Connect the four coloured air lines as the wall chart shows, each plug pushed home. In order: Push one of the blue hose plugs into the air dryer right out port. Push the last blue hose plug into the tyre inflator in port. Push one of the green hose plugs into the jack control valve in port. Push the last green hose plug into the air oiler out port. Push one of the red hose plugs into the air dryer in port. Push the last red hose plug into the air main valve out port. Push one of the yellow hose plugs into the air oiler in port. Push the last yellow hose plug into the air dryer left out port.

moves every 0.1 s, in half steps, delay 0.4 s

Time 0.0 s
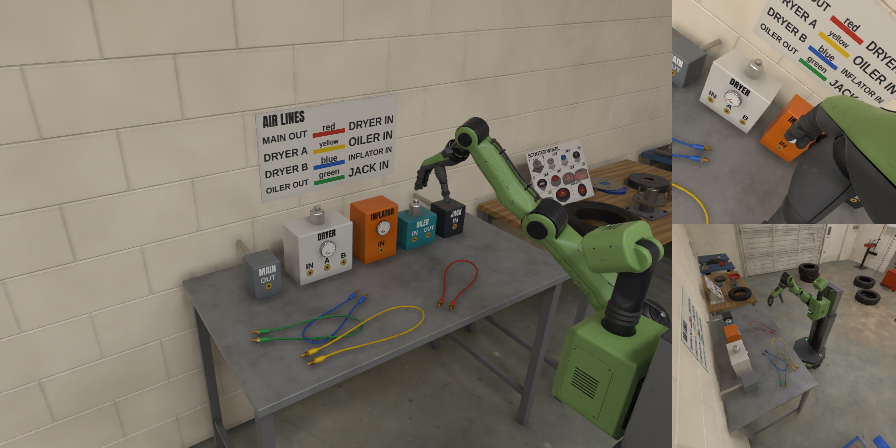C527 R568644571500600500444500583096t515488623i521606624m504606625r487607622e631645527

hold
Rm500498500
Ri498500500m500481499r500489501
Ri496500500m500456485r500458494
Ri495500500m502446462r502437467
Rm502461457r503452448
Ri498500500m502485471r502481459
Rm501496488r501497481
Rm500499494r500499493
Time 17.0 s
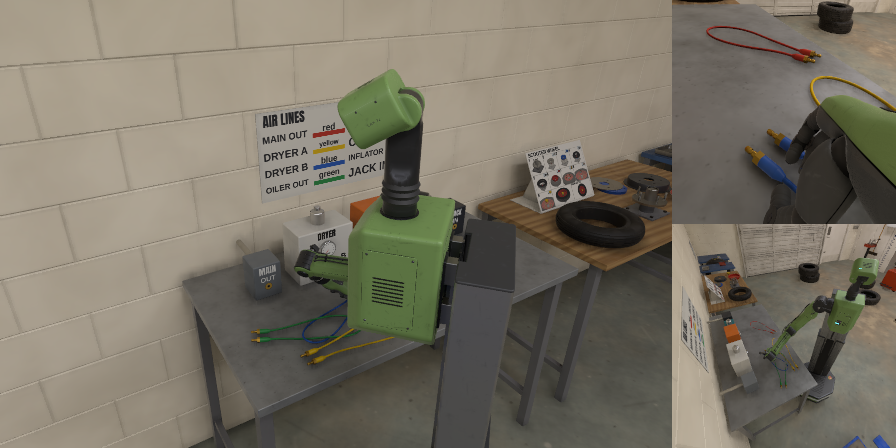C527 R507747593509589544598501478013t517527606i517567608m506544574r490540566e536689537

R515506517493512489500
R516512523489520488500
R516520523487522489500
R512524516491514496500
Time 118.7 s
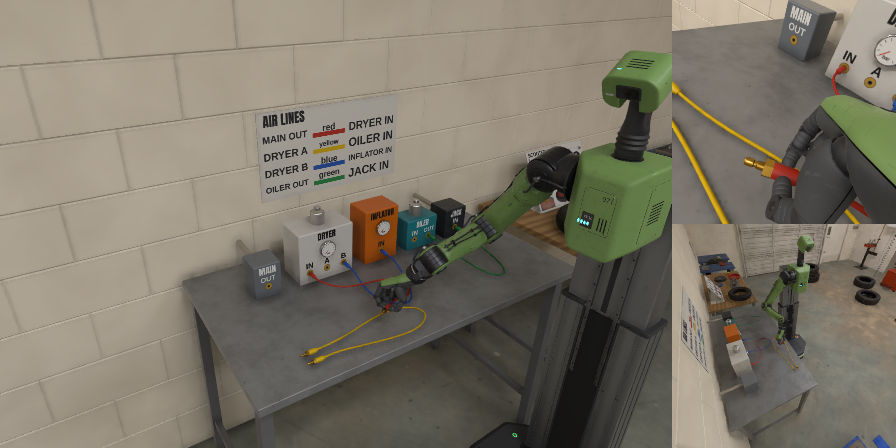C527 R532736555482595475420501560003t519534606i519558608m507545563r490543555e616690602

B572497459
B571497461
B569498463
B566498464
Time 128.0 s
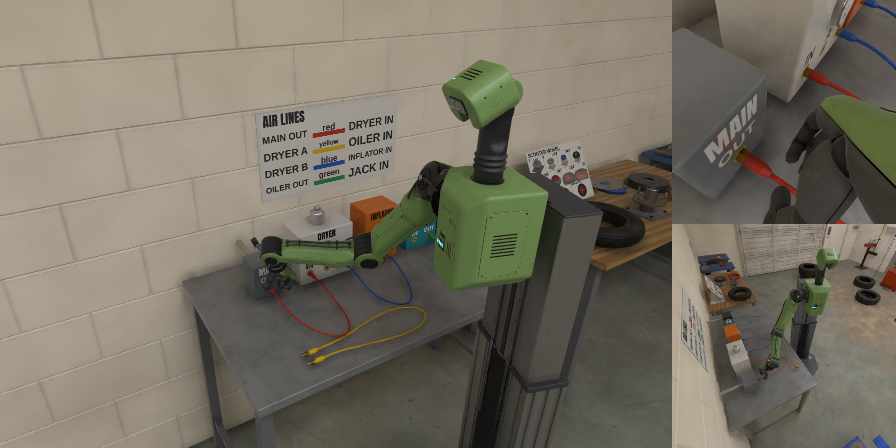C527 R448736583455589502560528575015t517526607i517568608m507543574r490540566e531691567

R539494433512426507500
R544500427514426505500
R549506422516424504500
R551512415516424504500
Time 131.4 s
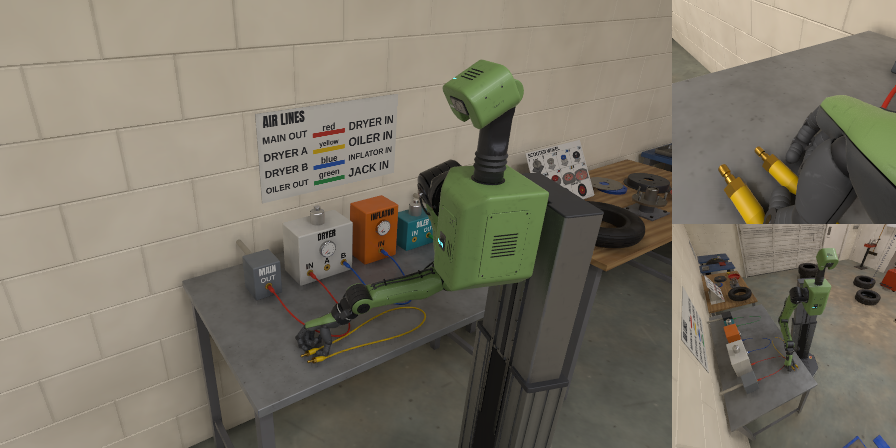C527 R482754526480589460411500545015t517526607i517568608m507543574r490540566e584702557

Ri501495500
Ri500495500
Rt499499499i500499499
Rt500506497i501493497m500500498r500500498
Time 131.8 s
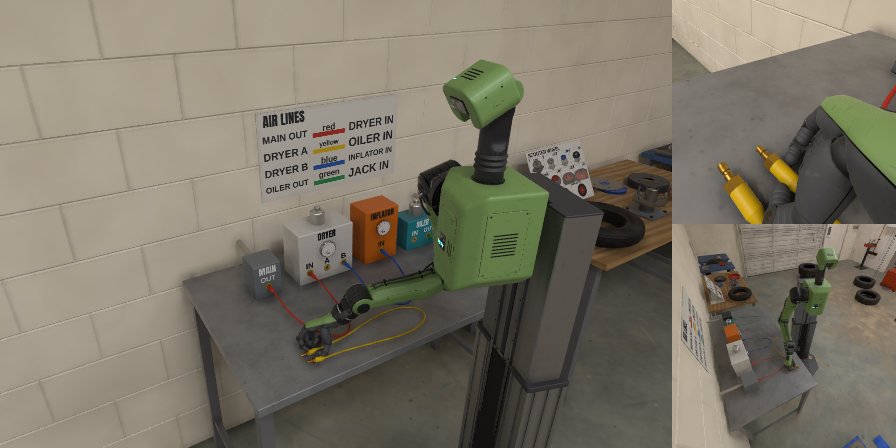C527 R482754526480589460411501545009t518530607i518563608m507543574r490540566e584702557

Rt500512495i502489494m500500497r500500497
Rt501514494i503487493m500500497r500500497
Rt501510496i502491495m500500497r500500497
Rt501506498i499494497m500500497r500500497
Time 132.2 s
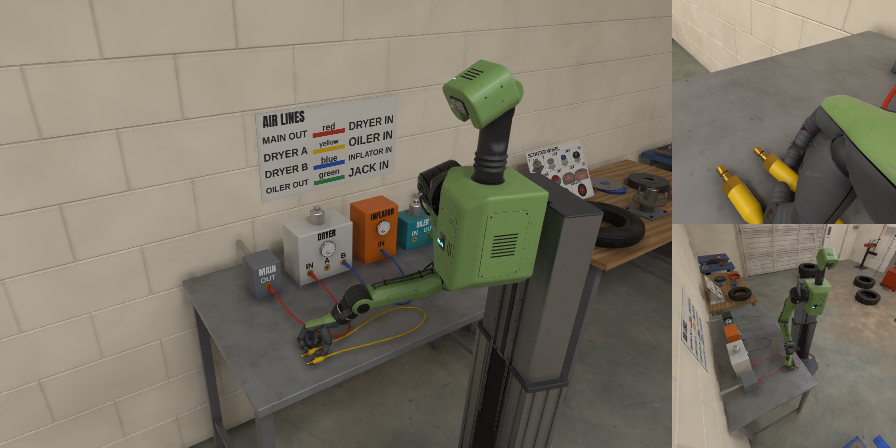C527 R482754526480589460411500545005t518531606i519558607m507543573r490540565e584702557

Rt501504499i497495498m500500497r500500497
Rm500500497r500500497
Ri501493497m500500497r500501497
Ri501493496m500500497
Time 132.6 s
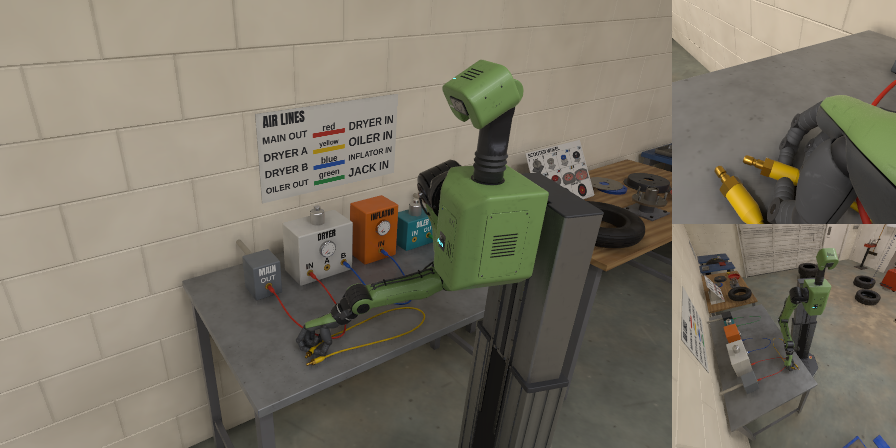C527 R481754526480589460411500545002t517533605i520558607m507543569r490540561e584702557

R500494500t500506496i501491495m500500497r500501498
R502482500t500507496i501490495m500501498r500501498
R506470490496504499500
R511460477489508497500i502490495m500501499r500501499
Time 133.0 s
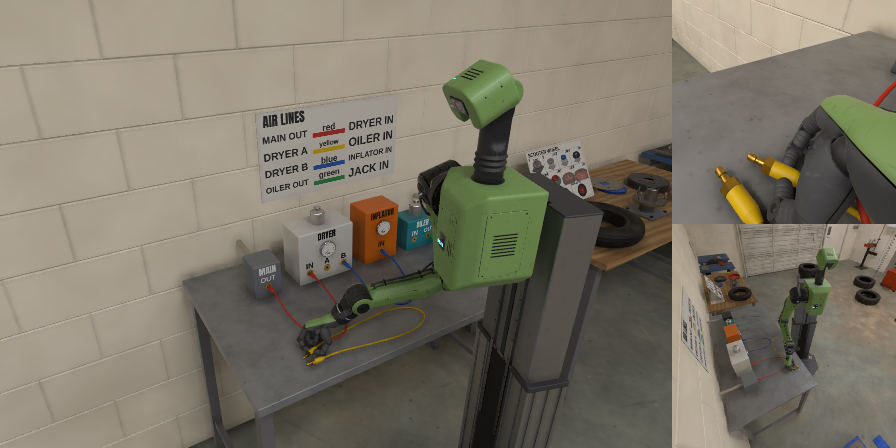C527 R481754526480589460411500545003t517533606i519559608m507543565r490541558e584702557

R512448472484520487500
R507438480480534478500
R505438488479540474500t501508496i502489494
R506446499483542471500t501510495i502488493
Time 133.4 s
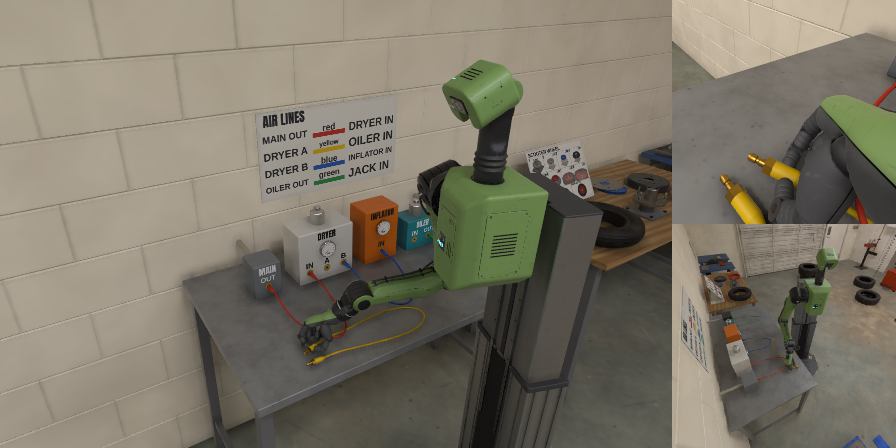C527 R483747524480588456413505549003t516534606i518558608m507545563r490542556e585701557

R507456504487536474500t501512493i503486491
R505468505493528481500t502514492i504485490
R503480503497518488500t503515491i504483489
R500492502499508494500t503513492i504484490r500501500
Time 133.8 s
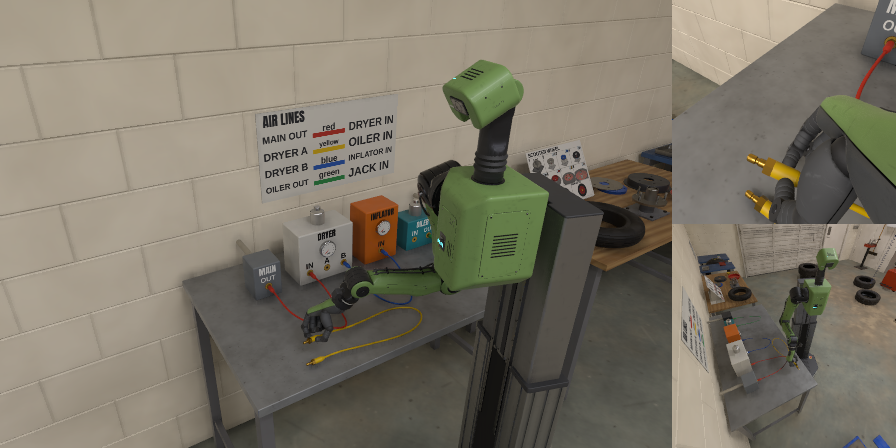C527 R484736522482585450430525567003t516534606i518558608m507545563r490543556e580703553

Rt502509495i502488493m500501499r500501499
Rt502505497i502491495
hold
R489500515505498503500t501505497r500500501
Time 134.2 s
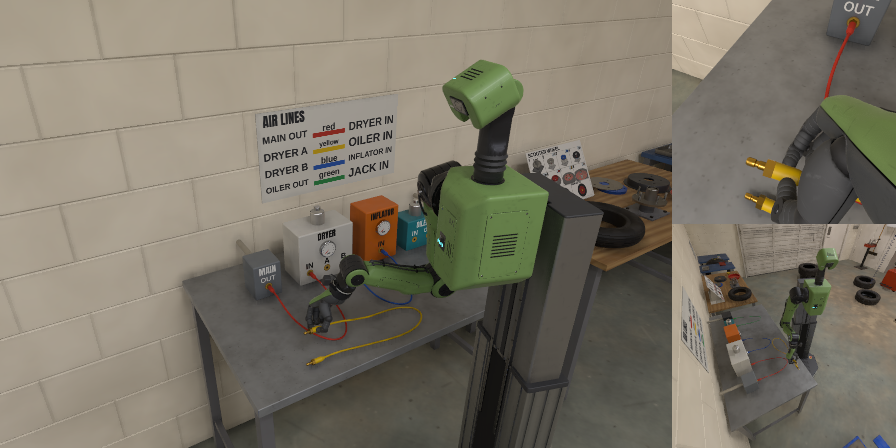C527 R485731523483585449443533575002t515535605i518558607m507545563r490543556e575704552

R475500541514496505500
R459502568523494509500
R447504587527494510500
R447502585525494508500
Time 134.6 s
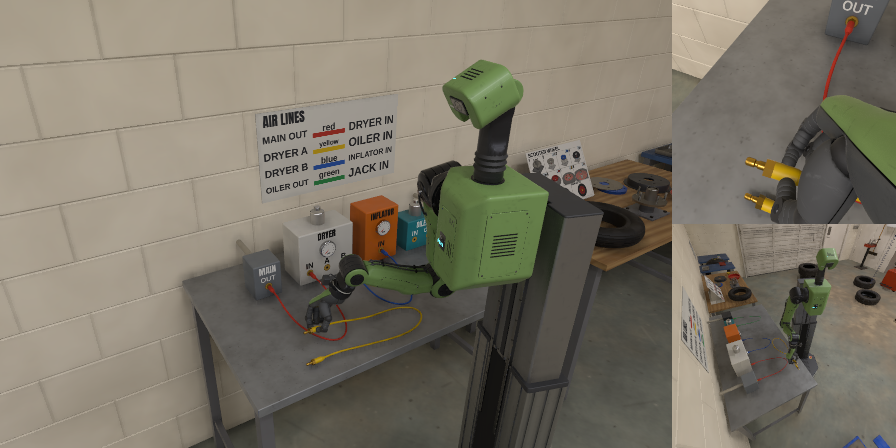C527 R484731524483585451443532575003t515534605i519558607m507546562r490544555e575704553

R457500566520496507500t502507496i502489494m500499501
R473500542513498503500t502510495i502487493
Rt501505497i500491495
R498498507502500501500
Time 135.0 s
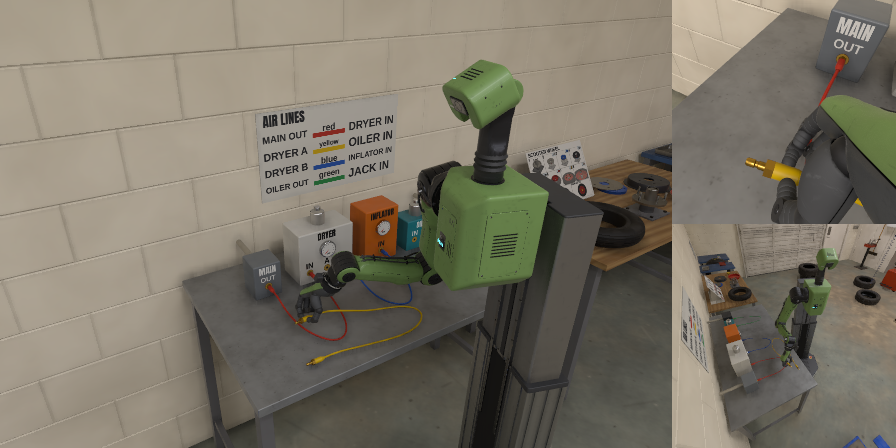C527 R473733542479592466437514577003t515534605i519558607m507546562r490544556e568700567

R500498502
Ri502490495
hold
hold
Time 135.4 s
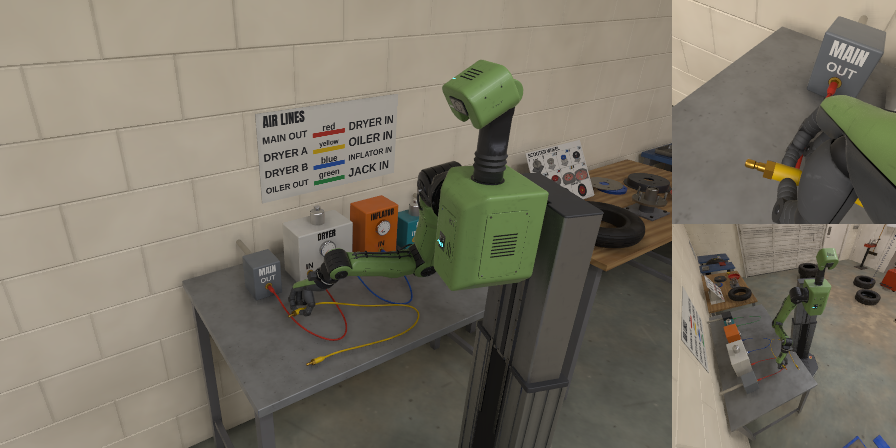C527 R471733546478593470437510577002t514534606i518558608m507545563r490544556e565698570

B500500496
B501500488
B501500478
R500500502 B501500469
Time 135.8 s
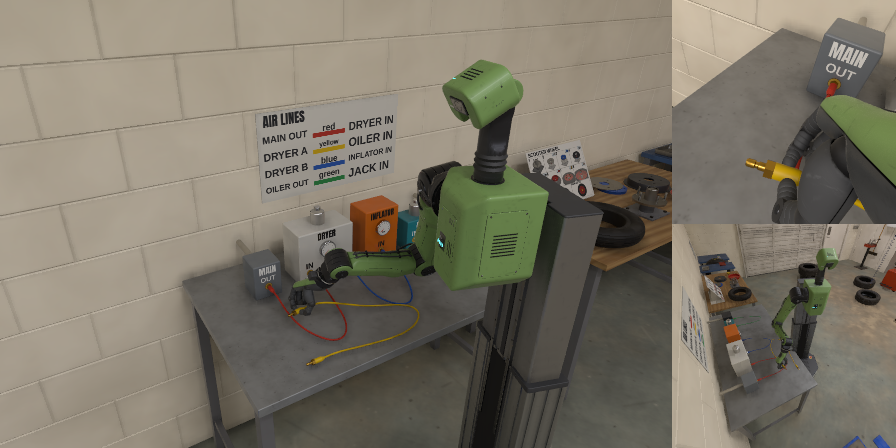C527 R471733546478593470437510577002t514534606i519558608m507545563r490544556e565698570

B501500461
B501500453
B502500445
R502500500 B502500438
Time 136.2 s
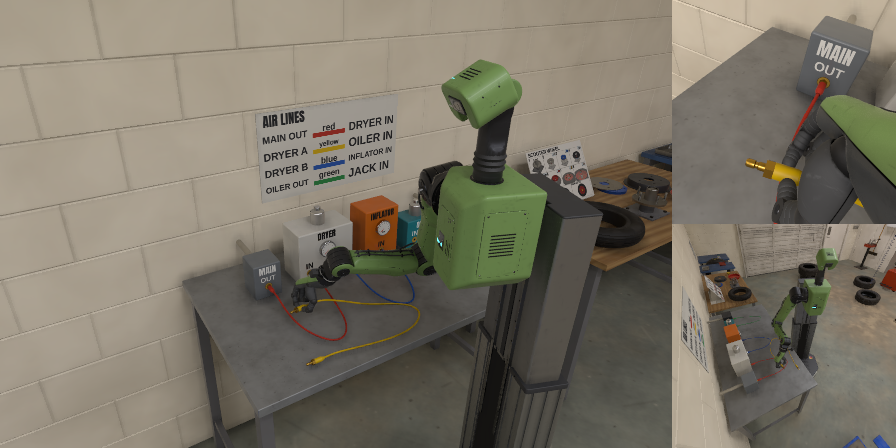C527 R474733554476593472442510581002t514534606i519558608m507545563r490544556e569698572

B502500432
B502500427
R502498501 B503500423
B503500420
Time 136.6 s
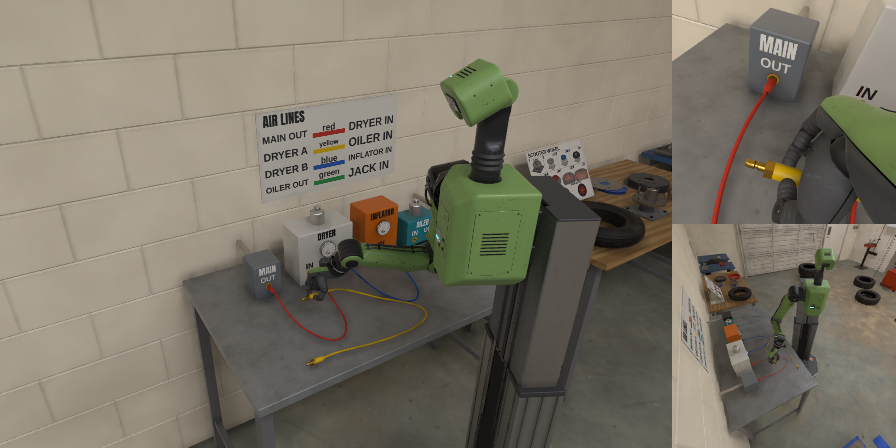C527 R484733570472593475454510588002t514534606i519558608m507545563r490544556e581698575

B503500417
R500500500 B502500416
B502500416
B503500417
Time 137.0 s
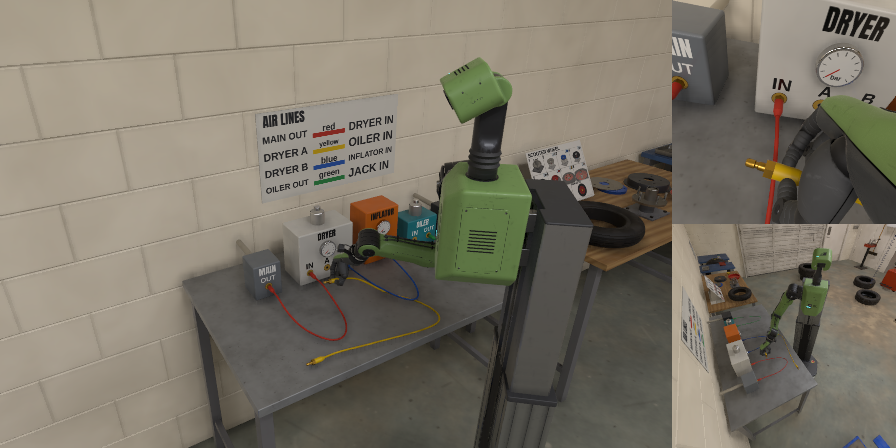C527 R503733593468593482475510596002t514534606i519558608m507545563r490544556e599698575

B503500419
B502500422
B502500425
B503500431
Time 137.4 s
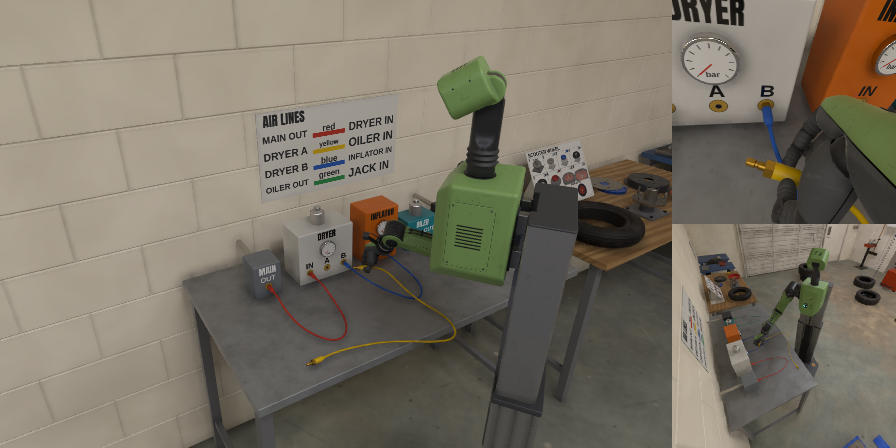C527 R529733612464593491500510600002t514534606i519558608m507545563r490544556e617698571

B502500437
R498500500 B502500444
B502500451
B502500459
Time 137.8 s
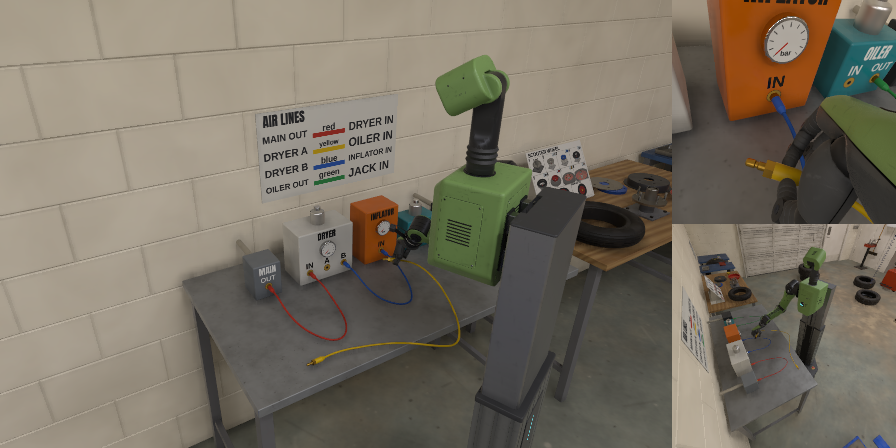C527 R558733624463593500524510597002t514534606i519558608m507545563r490544556e632698564

B501500467
R498500500 B500500476
B500500486
R498498499
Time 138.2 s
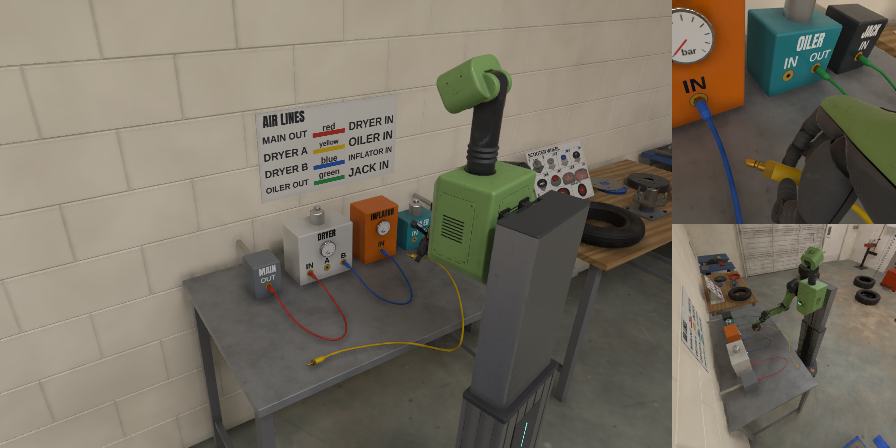C527 R575733627463593505537510592002t514534606i519558608m507545563r490544556e641698557

hold
hold
hold
R500500500
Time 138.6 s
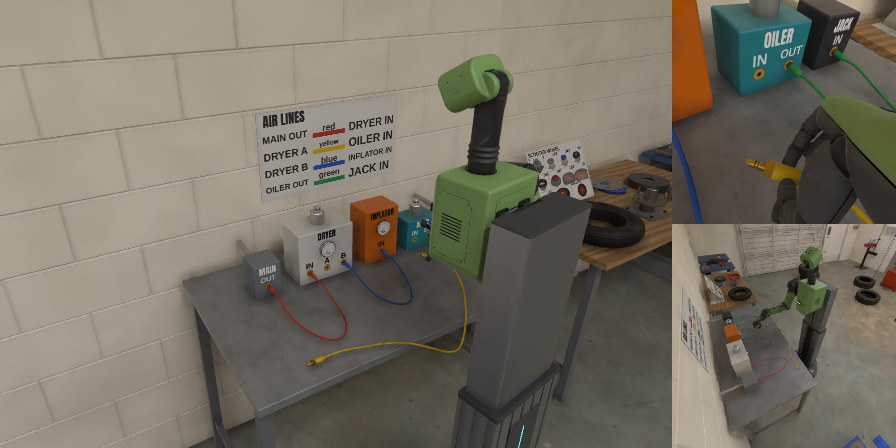C527 R580733627463593506540510591002t514534606i519558608m507545563r490544556e644698554

hold
hold
R504494526502510501500
R508490558503520503500
R514500591499534504500
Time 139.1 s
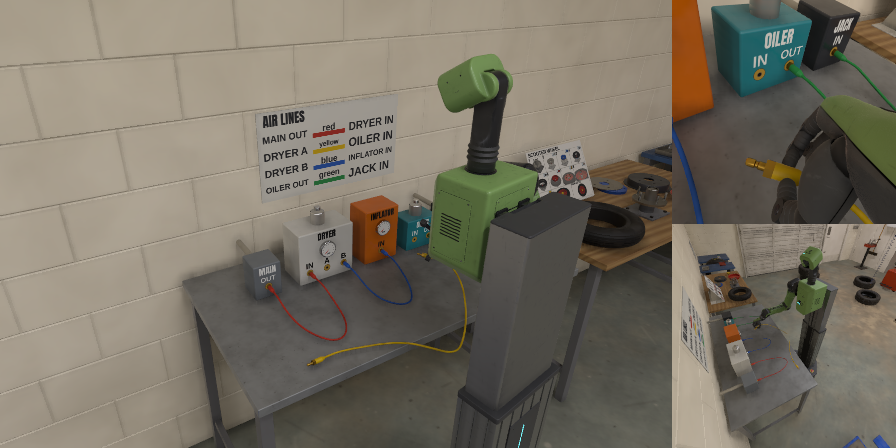C527 R579733628463593506540510591002t514534606i519558608m507545563r490544556e644698554

R519518611493548506500
R520534613487556507500t501506496i502489494
R515544603483556508500t501509495i503487492
R512544582483546506500t501510494i503486491
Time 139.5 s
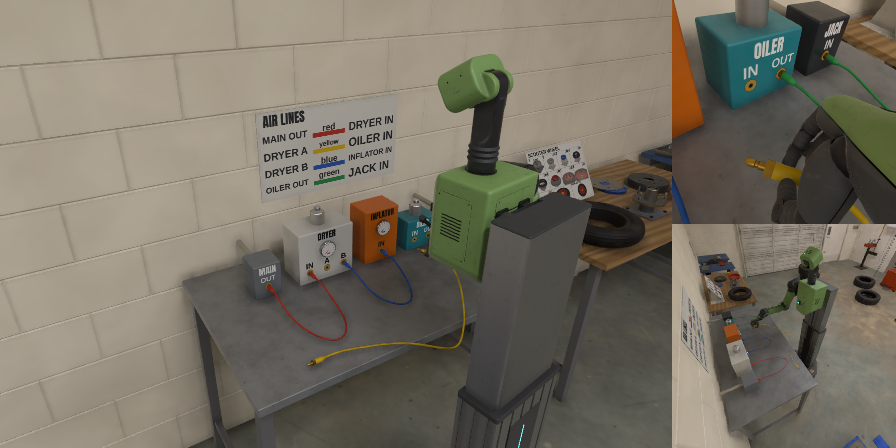C527 R581733642463592513556512582002t514534606i519558608m507545563r490544556e640697562

R508538558486534503500t502512493i504484490
R504526540490522502500t503514492i504483489
R501516529492516502500t503516491i504482488
R499506515
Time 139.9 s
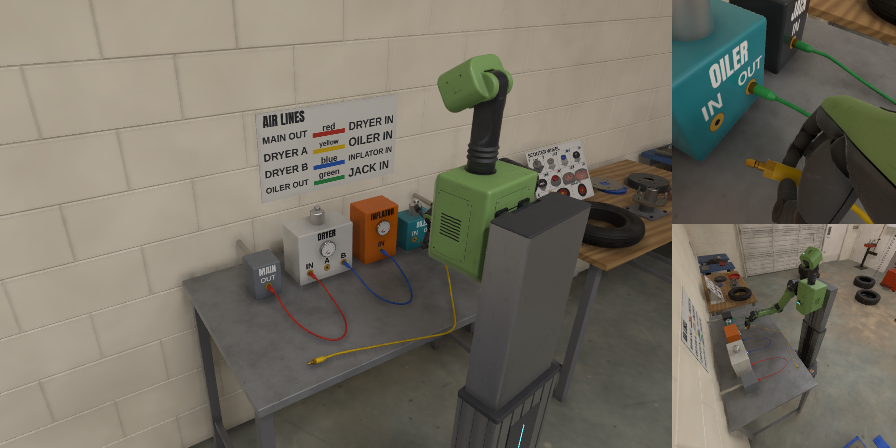C527 R584742662463592516580523555002t513535605i518558607m507545563r490544556e625696577

Rt503514492i503483489
Rt503509495i502487492m500501499r500500499
R502500500t503505497i501492495
Ri499493496
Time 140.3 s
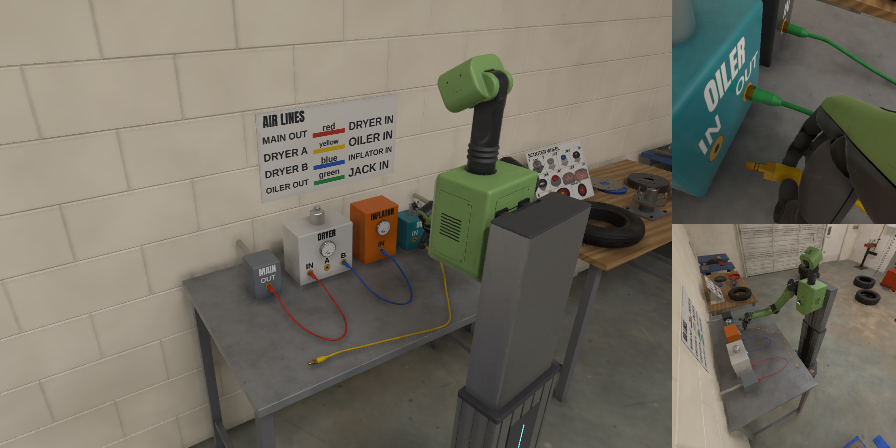C527 R584745667463592515585527546001t512535605i519557607m507545563r490544556e618693583

hold
Rt503505497i502491495
hold
hold
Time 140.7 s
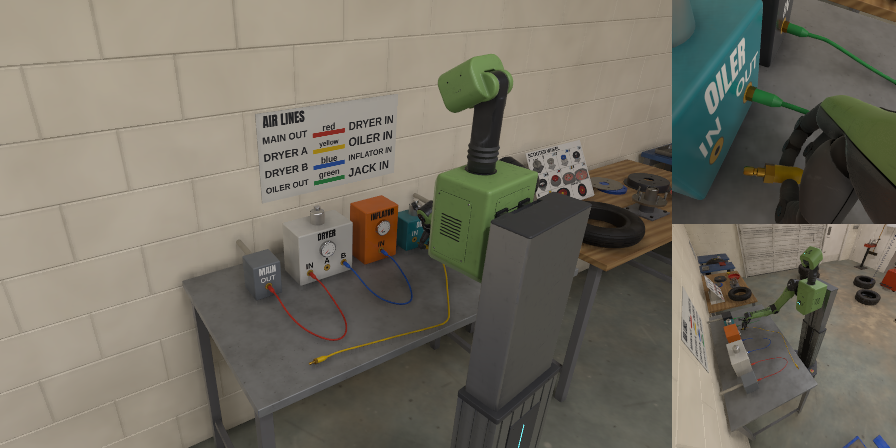C527 R584745667463592515585526546002t513535606i519558607m507546562r490544555e618693583

hold
R494500510503506505500
R488500519504512509500
R483500523502510508500
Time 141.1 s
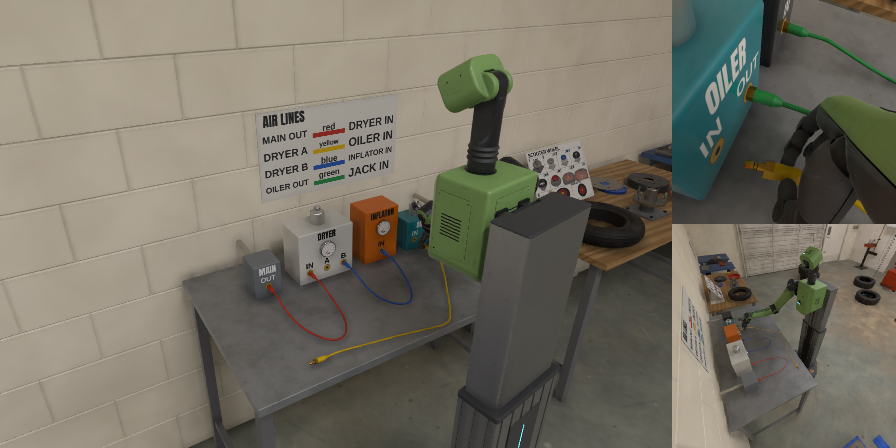C527 R584745667463592515585526546002t514534606i521558607m507546562r490544555e618693583

R483500521499504504500
R486500518
R491500515
R493500514498500500500
